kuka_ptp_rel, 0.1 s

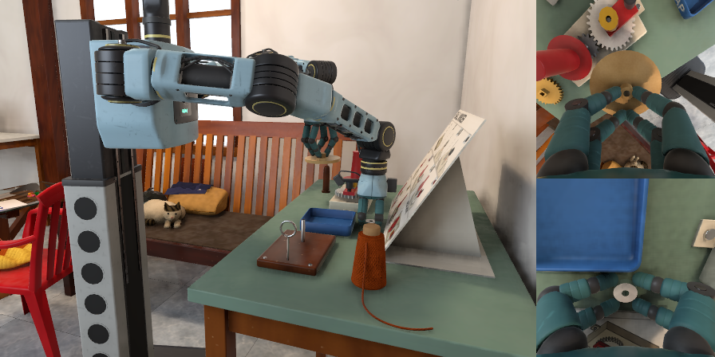R joints 88 5 -116 52 -75 68 146, 567 -49 -8, 0 0 -100, 19 98 0, 14, tips 19 -15 109, 19 15 109, -19 16 109, -19 -15 109. L joints 109 47 -108 109 -79 82 -83, 449 173 141, 0 0 -100, -80 -61 0, 11, tips 19 15 131, 19 -12 130, -19 -4 130, -19 6 130. Torso joints 652. Base. Camera 408 -947 304, -9 97 -21, 100 9 0

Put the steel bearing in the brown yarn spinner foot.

R: GRIP(12.0)
R: SET_thumb({thumb_x 0.0, thumb_y 2.1, thumb_z -0.2})
R: SET_index({index_x 0.0, index_y -1.8, index_z -0.3})
R: SET_middle({middle_x 0.0, middle_y -2.0, middle_z -0.2})
R: SET_ring({ring_x 0.0, ring_y 1.9, ring_z -0.4})
L: GRIP(0.0)
